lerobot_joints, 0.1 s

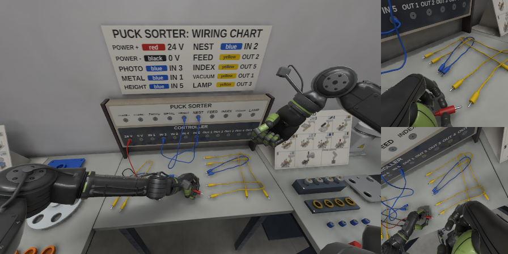R joints 121 89 -95 116 119 -90 106, 351 -298 330, -4 87 -49, 37 -44 -82, 14, tips 17 27 106, 17 67 108, 7 43 74, -10 40 66, -21 40 59. L joints 83 11 -119 96 34 -21 103, 393 -146 25, -30 -43 -85, -82 57 0, 1, tips 18 -34 107, 20 -56 109, 7 -45 63, -10 -41 57, -22 -41 51. Torso joints 470. Base. Head -17 36. Camera 106 -29 604, 77 -24 -59, -29 -96 0
{"right_j1.pos": 121.1, "right_j2.pos": 89.4, "right_j3.pos": -95.0, "right_j4.pos": 116.1, "right_j5.pos": 118.8, "right_j6.pos": -90.0, "right_j7.pos": 106.1, "right_grip.pos": 14, "right_thumb_x.pos": 17.1, "right_thumb_y.pos": 26.5, "right_thumb_z.pos": 106.3, "right_index_x.pos": 17.3, "right_index_y.pos": 67.1, "right_index_z.pos": 107.9, "right_middle_x.pos": 6.6, "right_middle_y.pos": 43.2, "right_middle_z.pos": 73.7, "right_ring_x.pos": -9.9, "right_ring_y.pos": 40.0, "right_ring_z.pos": 65.7, "right_little_x.pos": -21.2, "right_little_y.pos": 39.5, "right_little_z.pos": 59.0, "left_j1.pos": 83.1, "left_j2.pos": 11.3, "left_j3.pos": -119.2, "left_j4.pos": 96.3, "left_j5.pos": 33.9, "left_j6.pos": -20.9, "left_j7.pos": 102.6, "left_grip.pos": 1, "left_thumb_x.pos": 17.9, "left_thumb_y.pos": -34.0, "left_thumb_z.pos": 106.6, "left_index_x.pos": 19.8, "left_index_y.pos": -55.5, "left_index_z.pos": 108.6, "left_middle_x.pos": 6.7, "left_middle_y.pos": -44.5, "left_middle_z.pos": 63.2, "left_ring_x.pos": -10.0, "left_ring_y.pos": -41.4, "left_ring_z.pos": 56.6, "left_little_x.pos": -21.5, "left_little_y.pos": -40.9, "left_little_z.pos": 51.3, "t1.pos": 469.8, "forward.pos": 0.0, "left.pos": 0.0, "turn_left.pos": 0.0, "pan.pos": -17.0, "tilt.pos": 35.9}

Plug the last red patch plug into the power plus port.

{"right_j1.pos": 121.1, "right_j2.pos": 89.4, "right_j3.pos": -95.0, "right_j4.pos": 116.1, "right_j5.pos": 118.8, "right_j6.pos": -90.0, "right_j7.pos": 106.1, "right_grip.pos": 14, "right_thumb_x.pos": 17.1, "right_thumb_y.pos": 25.8, "right_thumb_z.pos": 105.9, "right_index_x.pos": 17.3, "right_index_y.pos": 67.2, "right_index_z.pos": 107.9, "right_middle_x.pos": 6.6, "right_middle_y.pos": 43.5, "right_middle_z.pos": 73.1, "right_ring_x.pos": -10.0, "right_ring_y.pos": 40.4, "right_ring_z.pos": 65.5, "right_little_x.pos": -20.9, "right_little_y.pos": 39.5, "right_little_z.pos": 59.1, "left_j1.pos": 84.1, "left_j2.pos": 11.5, "left_j3.pos": -119.1, "left_j4.pos": 97.4, "left_j5.pos": 34.7, "left_j6.pos": -21.3, "left_j7.pos": 102.7, "left_grip.pos": 0, "left_thumb_x.pos": 18.7, "left_thumb_y.pos": -42.7, "left_thumb_z.pos": 101.9, "left_index_x.pos": 20.6, "left_index_y.pos": -46.0, "left_index_z.pos": 102.9, "left_middle_x.pos": 6.7, "left_middle_y.pos": -44.5, "left_middle_z.pos": 63.2, "left_ring_x.pos": -10.0, "left_ring_y.pos": -43.4, "left_ring_z.pos": 55.6, "left_little_x.pos": -21.5, "left_little_y.pos": -41.9, "left_little_z.pos": 50.3, "t1.pos": 469.9, "forward.pos": 0.1, "left.pos": 0.0, "turn_left.pos": 0.0, "pan.pos": -17.0, "tilt.pos": 35.9}
